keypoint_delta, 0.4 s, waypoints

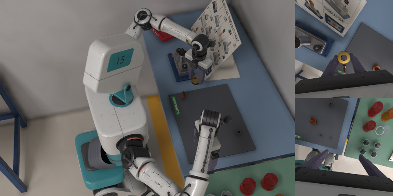R 173 1252 631, 0 100 0, 32 0 -95, 128. L 187 1343 1093, 0 100 0, 76 1 -66, 50. Base. Camera 1425, -4 81 59, 100 4 0

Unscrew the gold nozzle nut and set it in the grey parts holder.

R500500500500500500500500500 L520554445465500486539501510 B500500500
